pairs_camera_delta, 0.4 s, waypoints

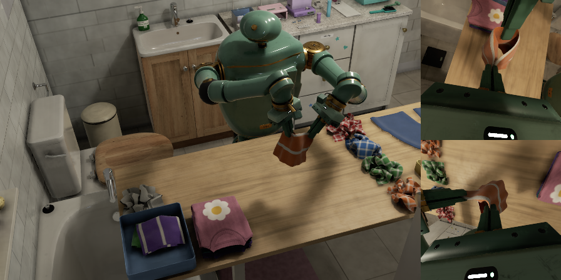R 271 -26 1496, 26 72 65, -76 57 -32, 2. L 351 -20 1516, -52 77 37, -31 -57 76, 3. Base. Camera 1243, -7 -78 -62

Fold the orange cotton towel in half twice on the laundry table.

R: position x=+0 y=+0 z=+0 grip=+2 | L: position x=+7 y=-11 z=-10 rotation rx=+3.3 ry=+6.2 rz=-7.2 grip=+2 | base forward=+0 left=+0 turn_left=+0.0
